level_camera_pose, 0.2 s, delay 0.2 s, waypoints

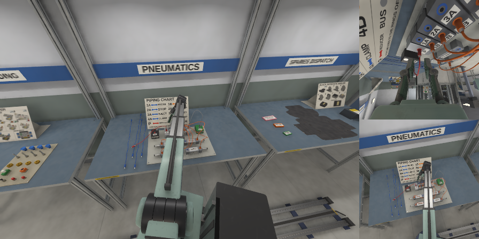R -86 721 812, -44 82 -36, 63 0 -78, 24. Base. Camera 852, 0 65 76, 100 0 0
R479680453456582464563500422024 B500500500

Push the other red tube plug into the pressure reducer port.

R472670451462592489526500403024 B499500500
